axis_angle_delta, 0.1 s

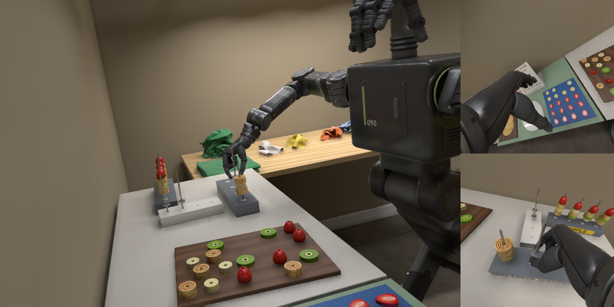R 358 -395 107, 19 40 -90, 94 -34 4, 9, tips 15 31 124, 15 64 125, 7 44 63, -10 42 56, -22 42 51. L 361 327 484, 0 0 -100, -100 1 0, 96, tips 15 12 123, 21 -106 124, 4 -106 125, -13 -107 122, -28 -104 102. Base. Camera 785 761 480, -33 -91 -23, -92 37 -13

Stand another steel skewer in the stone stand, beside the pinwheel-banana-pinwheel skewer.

right position: 0.0 0.0 -0.4; gripper: 0.0; thumb: 0.1 1.2 -0.3; index: 0.2 -1.2 -0.3; middle: 0.0 0.0 0.0; ring: -0.1 0.0 0.0; little: 0.0 0.0 0.0
left position: 0.0 0.0 0.0; rotation: -0.04 1.00 0.03 0.1
base: 0.0 0.0 0.0
